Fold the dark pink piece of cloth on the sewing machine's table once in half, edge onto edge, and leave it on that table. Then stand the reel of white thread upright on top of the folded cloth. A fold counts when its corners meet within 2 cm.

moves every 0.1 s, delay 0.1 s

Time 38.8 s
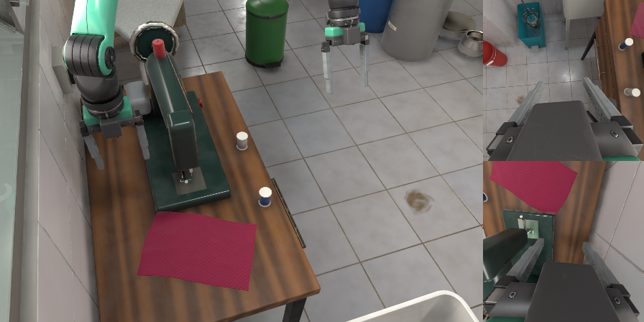C550 R444659384500600500405500469080e449554426 L568658439514588454405500470080e545565513

hold
B500500503
B500500509
B500501519
B500501529
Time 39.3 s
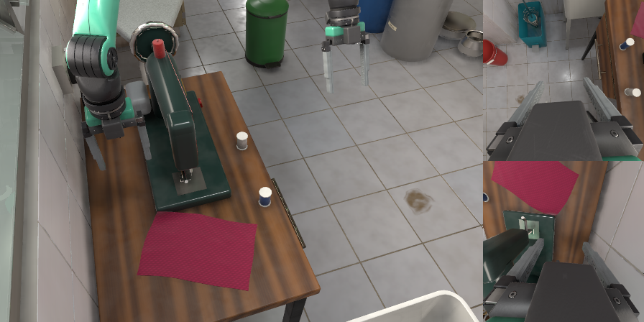C550 R446659383500600500405500468080e450554426 L568658440515588454405500469080e545565513

B500501539
B500501548
B500502556
B500503564
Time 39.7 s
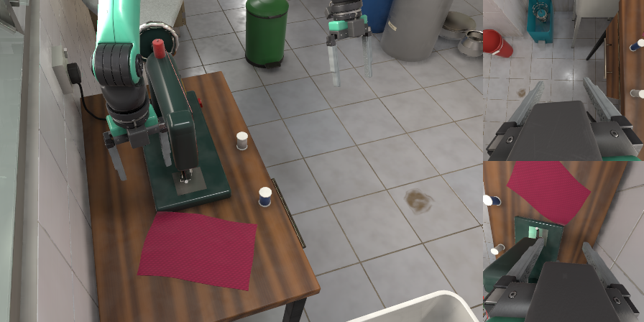C550 R459659377499600500410499457080e457554421 L574658449520588456409500458080e542565518

B501503570
B501502575
B501502579
B500503583
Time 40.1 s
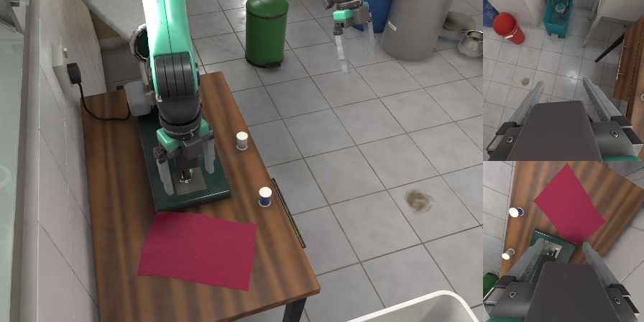C550 R482659370499600500420499439080e471554413 L580658464529588461420500440080e535565525

B501503585
B501503586
B501503585
B501503583
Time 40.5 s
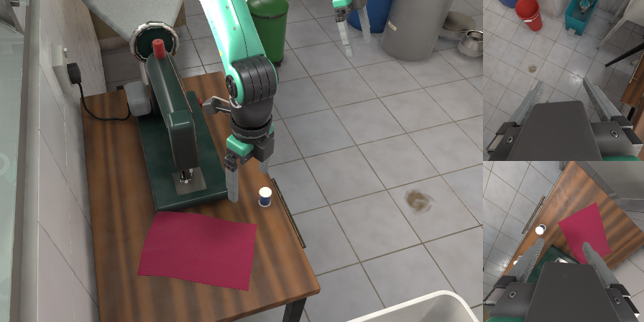C550 R511659369499600500438499422080e490554408 L584658483537588469437500422080e526565532

B501503580
B501502577
B500502572
B500502566
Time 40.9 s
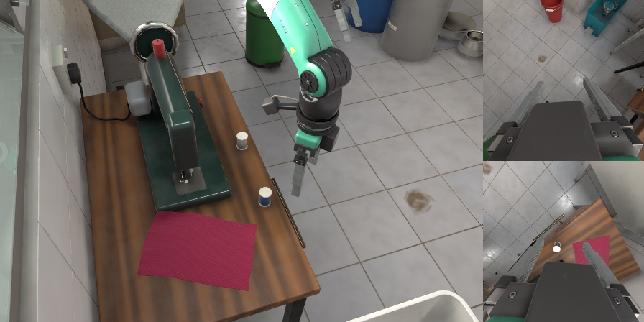C550 R538659374499600500457499410080e509554407 L583658502543588479456500410080e515565536

B501502558
B501502550
B501501542
B500501533
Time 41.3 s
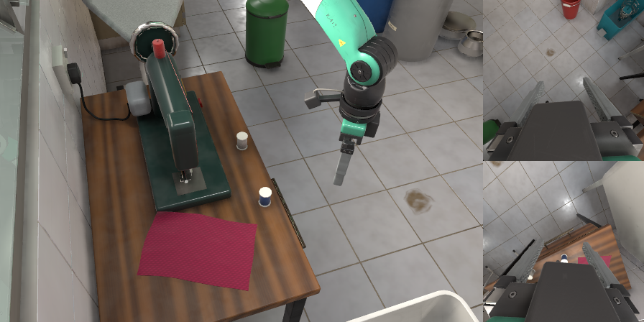C550 R556659381500600500472499404080e523554409 L579658515546588486471500404080e506565537

B500501523
B500501513
hold
hold
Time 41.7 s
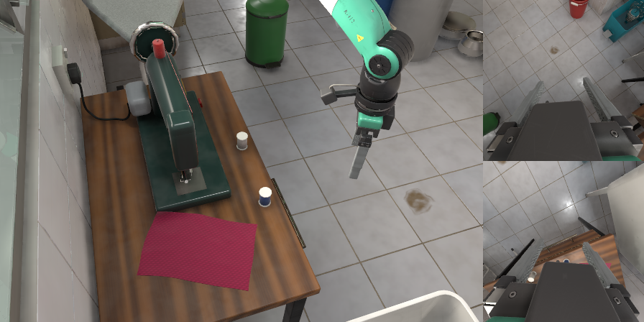C550 R562659385500600500478500402080e528554411 L578658520547588489477500403080e503565538

hold
hold
hold
R498500497500502500500
R494501490499506499500
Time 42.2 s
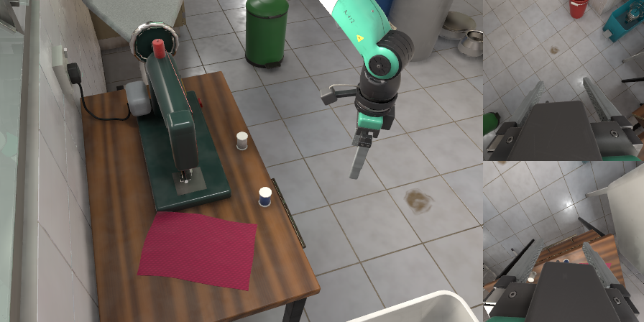C550 R562659385500600500478500403080e528554411 L578658519547588489477500403080e503565538

R487502479497512497500
R478503467495519495500
R467503456493526494500
R456501448491533492500
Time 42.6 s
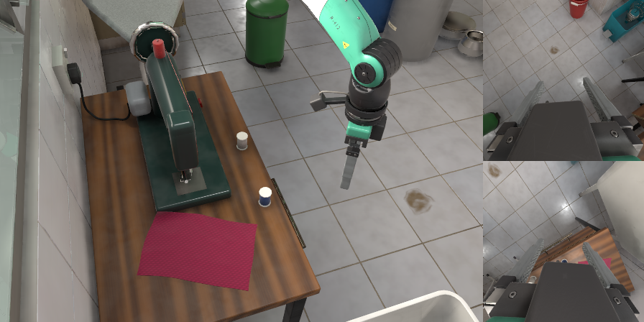C550 R557659376504600496462497408080e524555410 L578658519547588489477500403080e503565538

R444499445489538491500
R432497446488542491500
R424494450487543492500
R418491457486544492500
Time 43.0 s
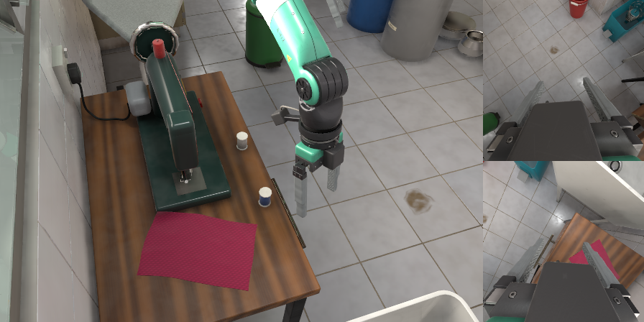C550 R533658355509597478419494442080e507561412 L578658519547588489477500403080e503565538

R415488467486542493500
R417486476486540494500
R425485485487535495500
R436486492489530496500
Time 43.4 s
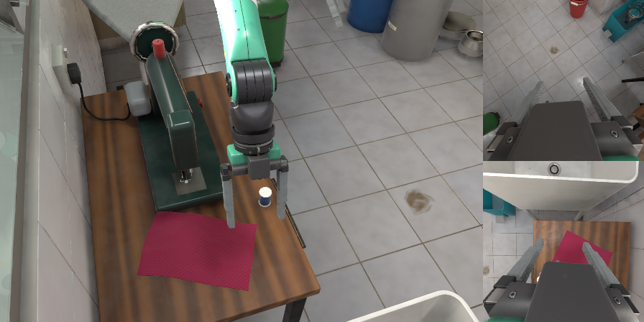C550 R504654345502591460401497488080e497565421 L578658519547588489477500403080e503565538

R450488497491523498500
R465491499494515499500
R482495500497508500500
R493498500
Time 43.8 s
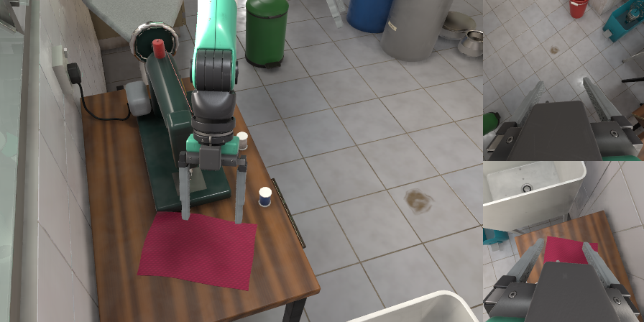C550 R491650344496588453400500509080e495566425 L578658519547588489477500403080e503565538

hold
hold
R500501500
R500504500e500504501 L500504500e500504500
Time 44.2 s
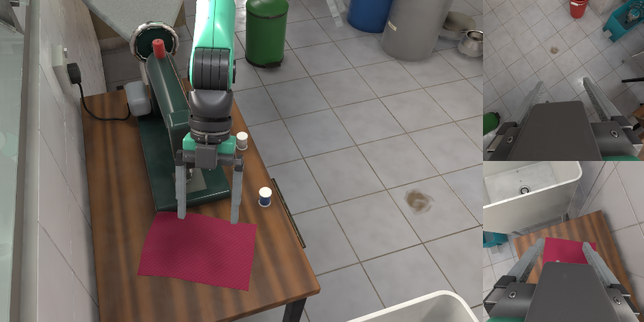C550 R490650344495588452401500511080e495566426 L578658519547588489477500403080e503565538

R500510500e500510501 L500510500e500510500
R500517500e500518501 L500517500e500518500
R500524500e500523500 L500523500e501523500
R500530500e500525498 L500530500e503526499
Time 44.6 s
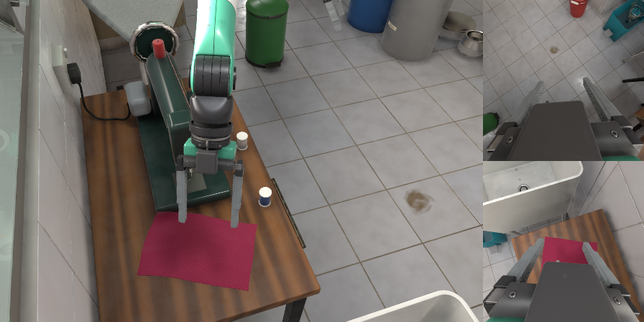C550 R490654344495588452401500511080e495569426 L578662519547588489477500403080e503568538

R500532500e500525497 L500532500e504527499
R500529500e500525498 L500530500e503526499
R500526500e500525500 L500526500e500525500
R500524500e500525501 L500525500e500525500
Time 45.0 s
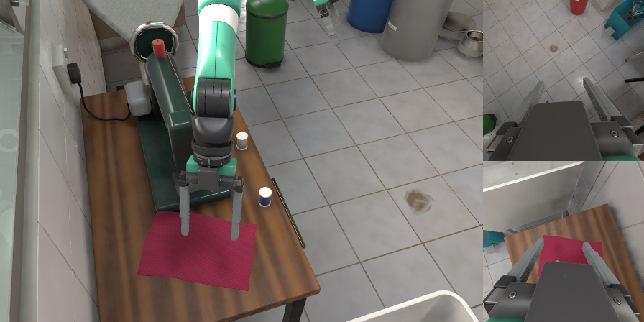C550 R490665344495588452401500511080e495578425 L578673519547588489477500403080e504577537

R500525500e500525501 L500525500e500525500
R500525500e500525500 L500525500e500525500
R500525500e500525500 L500524500e499525500
R500524500e500525501 L500523500e499525500
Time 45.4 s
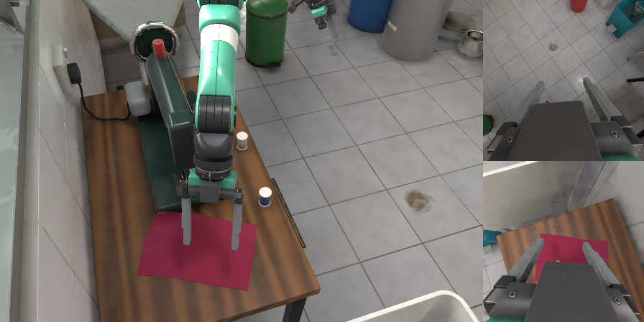C550 R490676344495588452401500511080e495589425 L578683519547588489477500403080e504589537

R500524500e500525501 L500524500e499525500
R500525500e500525501 L500525500e500525500
R500525500e500525500 L500526500e500525500
R500524500e500525501 L500524500e499525500
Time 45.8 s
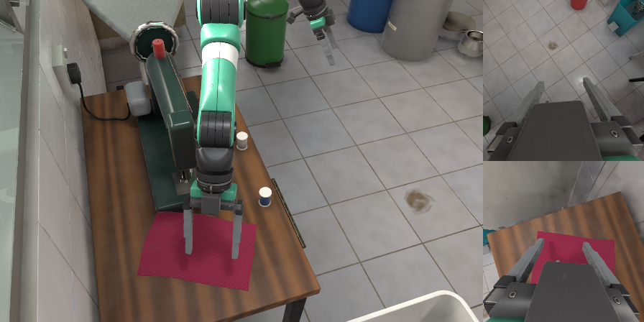C550 R490685344495588452401500511080e495598425 L578692519547588489477500403080e504598537

R500520500e500526504 L500520500e496524501
R500513500e500521504 L500513500e495519501
R500506500
L500502500
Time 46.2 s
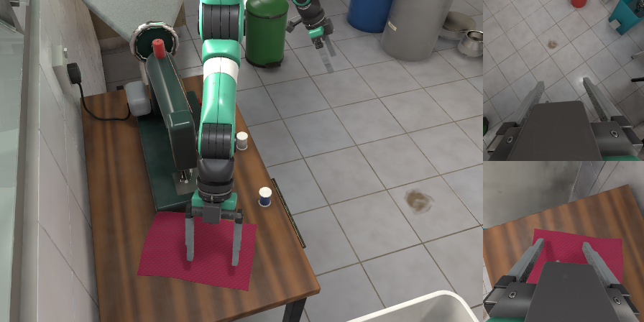C550 R490690344495588452401500511080e495605426 L578697519547588489477500403080e503604538

R500501500 L500501500
hold
hold
R497509500500500500460
